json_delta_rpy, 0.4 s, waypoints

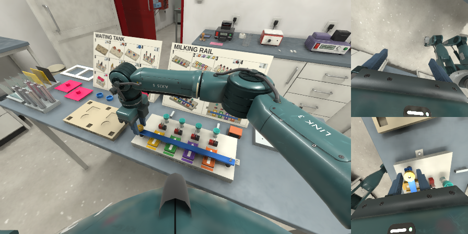R 444 135 77, 0 0 -100, 93 -37 0, 36. L 217 472 205, 0 0 -100, -19 -98 0, 110. Base. Head 0 45. Camera 110 0 470, 70 0 -71, 0 -100 0

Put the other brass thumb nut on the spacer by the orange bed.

{"right": {"position": {"x": -0.7, "y": -2.6, "z": 15.1}, "rotation": {"roll": 0.1, "pitch": 0.0, "yaw": 0.0}}, "left": {"position": {"x": -0.1, "y": -0.3, "z": 0.2}}}
